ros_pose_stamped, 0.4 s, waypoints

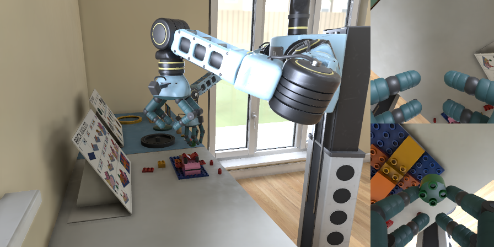R 396 -246 84, -13 6 -99, -45 -89 1, 27, tips 19 -21 131, 19 22 131, -19 12 128, -19 -11 128. L 423 339 318, 0 1 -100, 94 -34 0, 22, tips 19 19 109, 19 -19 109, -19 -19 109, -19 19 109. Base. Camera 337 970 511, 9 -96 -27, -100 -8 -1
right_pose: {position: {x: 0.3962, y: -0.2461, z: 0.0841}, orientation: {x: -0.970, y: 0.233, z: 0.072, w: 0.013}}
right_gripper: {position: 0.0266}
right_thumb: {thumb_x: 0.0186, thumb_y: -0.0205, thumb_z: 0.1306}
right_index: {index_x: 0.0186, index_y: 0.0223, index_z: 0.1311}
right_middle: {middle_x: -0.0186, middle_y: 0.0116, middle_z: 0.1281}
right_ring: {ring_x: -0.0186, ring_y: -0.0115, ring_z: 0.1282}
left_pose: {position: {x: 0.4229, y: 0.3388, z: 0.3178}, orientation: {x: -0.818, y: -0.576, z: -0.002, w: 0.002}}
left_gripper: {position: 0.0221}
left_thumb: {thumb_x: 0.0185, thumb_y: 0.0191, thumb_z: 0.1092}
left_index: {index_x: 0.0186, index_y: -0.0192, index_z: 0.1091}
left_middle: {middle_x: -0.0186, middle_y: -0.0191, middle_z: 0.1089}
left_ring: {ring_x: -0.0186, ring_y: 0.0194, ring_z: 0.1093}
base: {forward: 0.0000, left: 0.0000, turn_left: 0.000}

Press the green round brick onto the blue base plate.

right_pose: {position: {x: 0.3951, y: -0.2469, z: 0.0413}, orientation: {x: -0.970, y: 0.233, z: 0.070, w: 0.014}}
right_gripper: {position: 0.0122}
right_thumb: {thumb_x: 0.0186, thumb_y: -0.0136, thumb_z: 0.1288}
right_index: {index_x: 0.0186, index_y: 0.0114, index_z: 0.1282}
right_middle: {middle_x: -0.0186, middle_y: 0.0115, middle_z: 0.1281}
right_ring: {ring_x: -0.0186, ring_y: -0.0114, ring_z: 0.1282}
left_pose: {position: {x: 0.4227, y: 0.3389, z: 0.3177}, orientation: {x: -0.818, y: -0.576, z: -0.002, w: 0.002}}
left_gripper: {position: 0.0223}
left_thumb: {thumb_x: 0.0185, thumb_y: 0.0188, thumb_z: 0.1091}
left_index: {index_x: 0.0186, index_y: -0.0195, index_z: 0.1092}
left_middle: {middle_x: -0.0186, middle_y: -0.0194, middle_z: 0.1091}
left_ring: {ring_x: -0.0186, ring_y: 0.0194, ring_z: 0.1094}
